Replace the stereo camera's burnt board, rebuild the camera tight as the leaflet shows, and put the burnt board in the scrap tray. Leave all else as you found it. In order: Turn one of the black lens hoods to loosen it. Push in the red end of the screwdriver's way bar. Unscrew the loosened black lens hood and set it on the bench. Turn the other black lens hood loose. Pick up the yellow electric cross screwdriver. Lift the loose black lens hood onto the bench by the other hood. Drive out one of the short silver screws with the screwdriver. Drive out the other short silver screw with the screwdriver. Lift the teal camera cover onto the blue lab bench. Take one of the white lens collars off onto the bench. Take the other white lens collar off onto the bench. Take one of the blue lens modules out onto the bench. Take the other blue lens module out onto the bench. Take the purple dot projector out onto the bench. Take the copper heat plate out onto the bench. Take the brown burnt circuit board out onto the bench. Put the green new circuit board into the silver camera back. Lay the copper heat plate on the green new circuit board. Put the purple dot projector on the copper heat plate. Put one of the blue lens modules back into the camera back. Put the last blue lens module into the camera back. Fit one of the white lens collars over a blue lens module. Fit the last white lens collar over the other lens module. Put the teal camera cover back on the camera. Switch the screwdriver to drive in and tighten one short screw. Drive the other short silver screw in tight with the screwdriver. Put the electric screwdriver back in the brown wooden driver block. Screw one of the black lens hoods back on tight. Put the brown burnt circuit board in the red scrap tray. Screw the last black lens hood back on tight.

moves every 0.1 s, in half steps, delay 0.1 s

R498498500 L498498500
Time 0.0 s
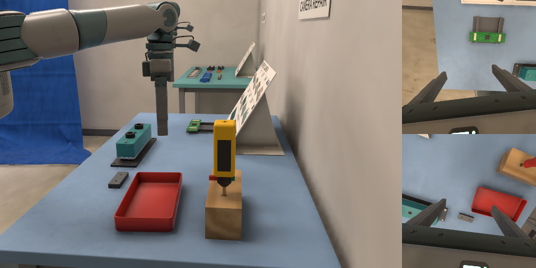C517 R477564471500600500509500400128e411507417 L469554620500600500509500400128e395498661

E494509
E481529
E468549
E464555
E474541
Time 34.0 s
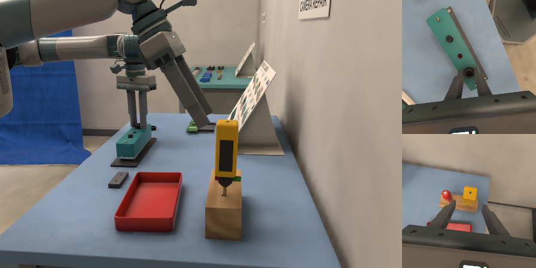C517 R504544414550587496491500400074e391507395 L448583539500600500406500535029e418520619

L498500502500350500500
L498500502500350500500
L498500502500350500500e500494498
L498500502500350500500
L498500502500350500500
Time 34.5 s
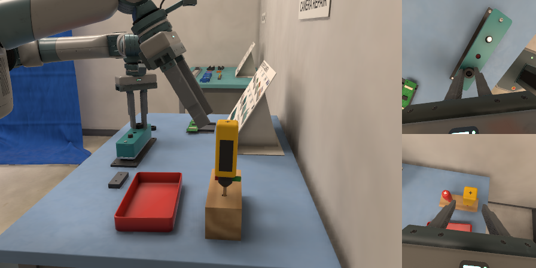C517 R504544414550587496491500400074e391508395 L448583539500600500422500437029e418519619

L498500502500350500500
L496500503500350500500e501496496
L496500503500350500500
L496500503500350500500e500490498
L496500503500350502500
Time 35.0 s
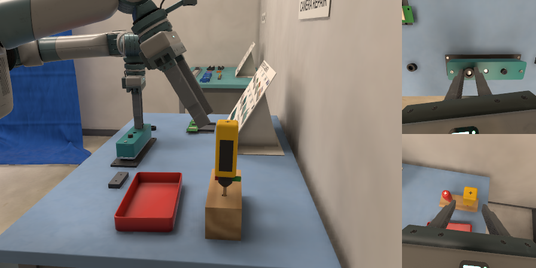C517 R504544414550587496491500400074e391508395 L448583539500600500515499401029e418517619

L496500503500350502500
L496500503500350502500
L496500503500356500500e501490494
L496500503500396500500
L496500501500440500500
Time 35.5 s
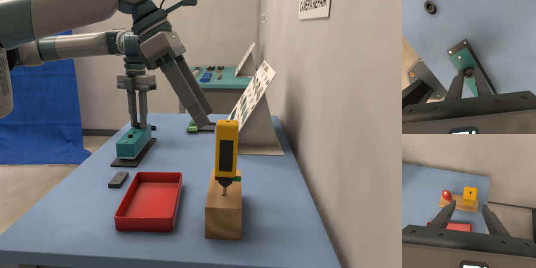C517 R504544414550587496491500400074e391508395 L448583539500600500592500461029e418515619

hold
hold
hold
hold
R508514500 L498500500500502502510
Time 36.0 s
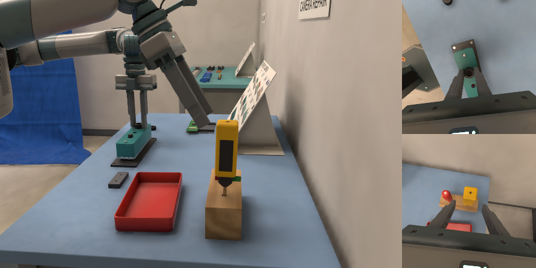C517 R504544414550587496491500400074e391508395 L448583539501600500597499478029e418514619

R520534500 L498500502500510502500
R540566498 L498500502500548500500
R555586498500498500500 L498498502500592500500
R557592497 L498498502500626500500
R550582497 L498498500500642500500e501506496
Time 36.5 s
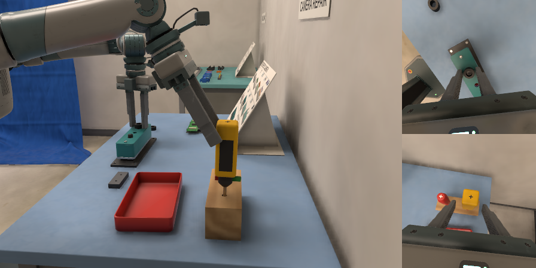C517 R511555414549587496491500400074e395511398 L448583539500600500587500450039e418515619

R536560497 L498498500500648500500
R524540497 L496498501500650500500
R512520500 L496496501500650500500
R504508501500500498460 L498498502500650500500
R500500502500500498460 L498498502500650500500e501506496
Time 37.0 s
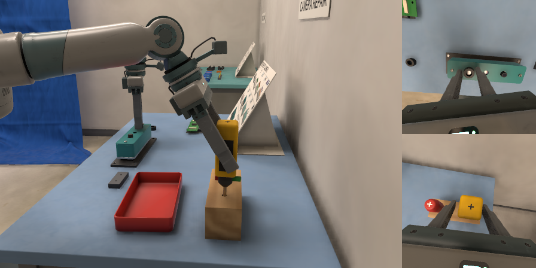C517 R518565413549587496492500400073e400516402 L448583539500600500503500400039e418517619

R498498502500500498460 L498498502500650500500
R496496503500500500490 L498498500500650500500
R498496502500500500490 L498498500500650500500
R498496502500500500490 L498498500500650500500
L498498502500650498500e500506500
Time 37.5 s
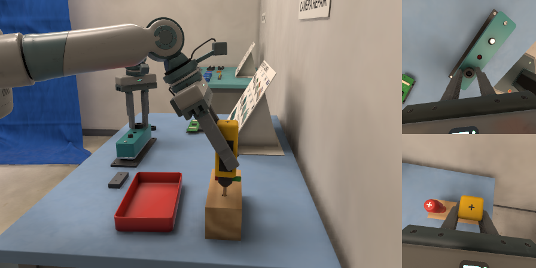C517 R518566413550587496492500400042e400516402 L448583539500600500415500447039e418518619

L498498502500650498500
L498498502500650500500
L498498502500650500500e501504496
L498498502500642500500
L498498502500602500500
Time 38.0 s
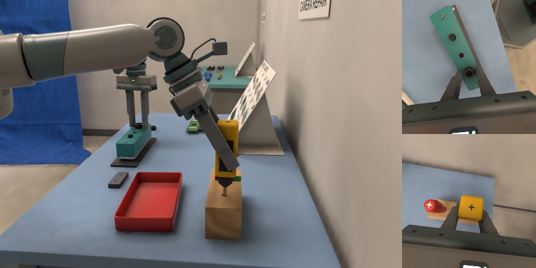C517 R518566413550587496492500400042e400517402 L448583539500600500412500547039e418520619

L498498502500558500500
L498498500
hold
hold
L498498502500500498461
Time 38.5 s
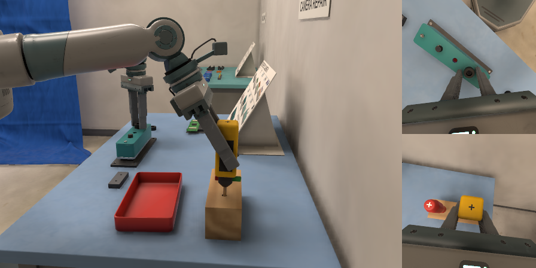C517 R518566413550587496492500400042e400516402 L448583539500600500433500574039e418520619

hold
hold
hold
L496498501500492500500
L496498501500454500500
L496498501500410500500
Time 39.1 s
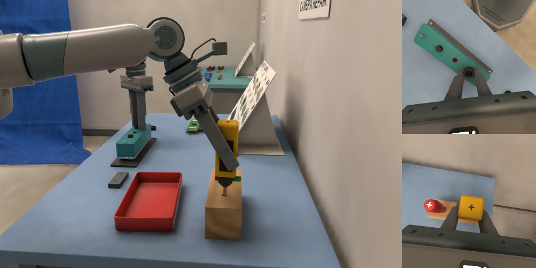C517 R518566413550587496492500400042e400516402 L448583539500600500433500574029e418520619

L498498502500374500500e501498496
L498498502498358500500
L498498502498352500500
L498498502500350500500e500492498
L498498502500350500500
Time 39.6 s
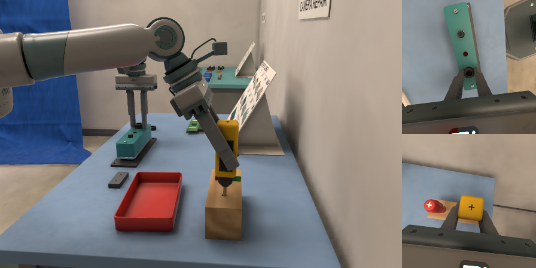C517 R518566413550587496492500400042e400516402 L448583539500600500400500505029e418519619

L498498500500350500500
L498498500500350500500
L498498502500350500500e500494498
L498498502500350500500
L498498502500350500500
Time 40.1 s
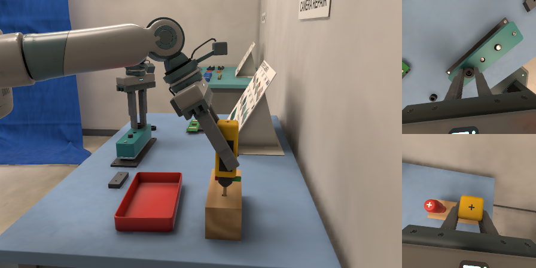C517 R518566413550587496492500400042e400516402 L448583539500600500445500416029e418518619

L498498502500350500500
L498498502500350500500e500492498
L498498502500350500500
L498498502500350500500
L498498502500350500500
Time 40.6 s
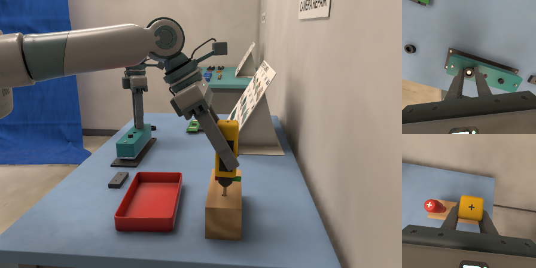C517 R518566413550587496492500400042e400516402 L448583539500600500544500410029e418516619

L498498502500358500500e500492498
L498492502500396500500
L498486502500440498500
hold
hold
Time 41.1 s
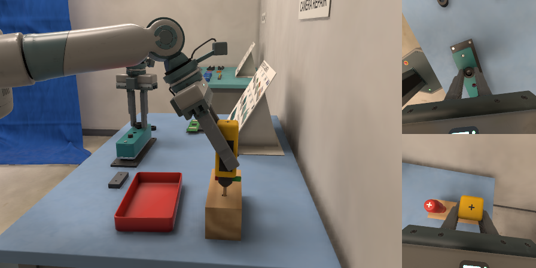C517 R518566413550587496492500400042e400516402 L448582539500600500597500474029e418514619

hold
hold
hold
R496478503 L496478503
R496454503 L497462507500508500500
R496414503 L499450527500534500500
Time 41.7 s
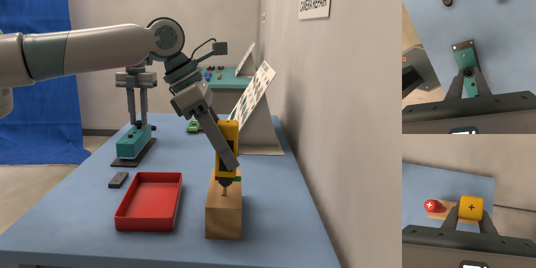C517 R518566413549587496492500400042e400516402 L448580539500600500597500477029e418513619

R495372505 L500454553500564500500
R490344512500498498500 L499466582500596500500
R484348521497494496500 L501480600500616500500
R467402541500490500500 L505494603500628500500e478514575
R454442558500484502500 L509502602502632502500e474514576
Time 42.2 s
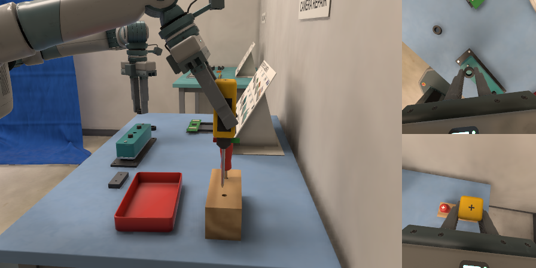C517 R516543415550586497493500400042e401508404 L449573552501600499572499430029e415511628

R438468581500478500500e470488473 L509500602502634500500e471512575
R424480596500472500500 L506498605502636500500e468516577
R416486605500470500500 L504496607500636500500e467516573
R415494608500470500500 L504502607500634500500e466518569
R415496608500470502500 L506510605502632500500
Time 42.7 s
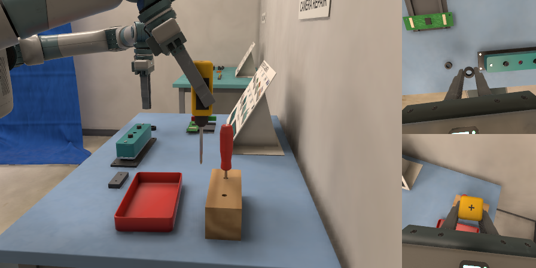C517 R504538431550586504509500400042e395505399 L451573572500600499487499401029e409514644

R415496610500468502500 L507532602502630500500
R409496613502466502500 L505556603502630500500
R406496617502466500500 L505580603500630500500
R405496620502466500500 L505594601500628498500e459554563
R405496622500466500500e498494500 L506596595500620498500
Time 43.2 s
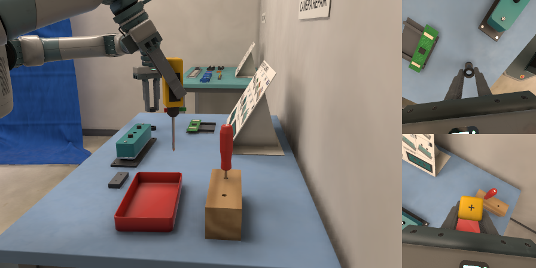C517 R487538453548586515530500405042e390506395 L453583592499600500414499449029e402521658

R403494624500466502500e503492504 L504590587500608498500
R401494625500464502500e510488510 L502576565500584500500
R400496625500464502500e515490513 L500556541500552498500
R400498625500464500500e517490515 L499536518
R398504625502464500500e525492524
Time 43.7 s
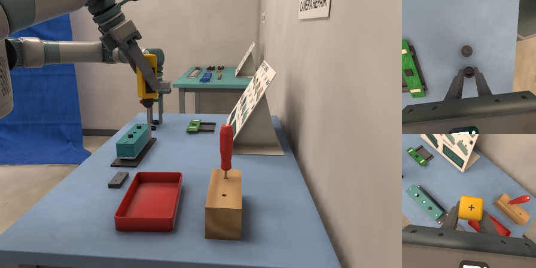C517 R469538478543586526552500414042e390505395 L454599606500600500400500508029e395529667

R401518621502464500500e527496525
R406536616502466502500
R419544599500470502500
R435540577500478502500
R457524551500486502500
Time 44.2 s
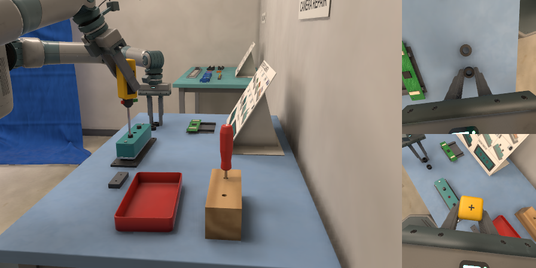C517 R451544500537586535570500428042e395504399 L454601606500600500401500510029e394530668

R475510527
R488502512
R494498503500498500500
hold
hold
hold
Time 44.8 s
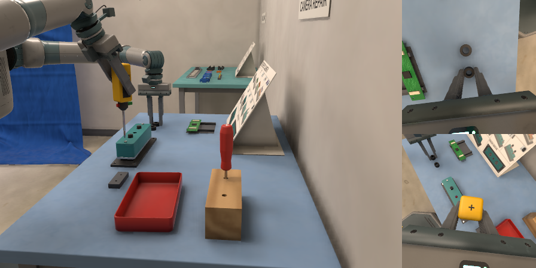C517 R447547505534586537573500432042e397505401 L454601606500600500400500510029e394530668

hold
hold
L498500498
R496498499
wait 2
R498496500
hold
L498500498500500500515
R498498500502500498500
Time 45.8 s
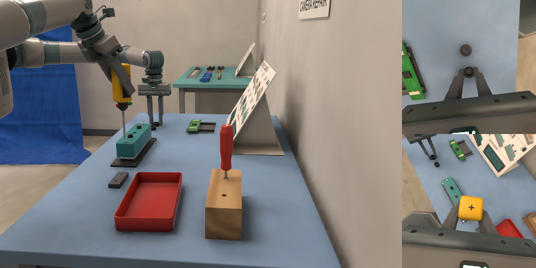C517 R447547505534586537573500432042e397505401 L454601606500600500400500510030e394530668

R498500500 L498496498
R498508498 L498480500
R496516499502500498500 L498464500
R496520501 L500456500
R496520501 L498458500
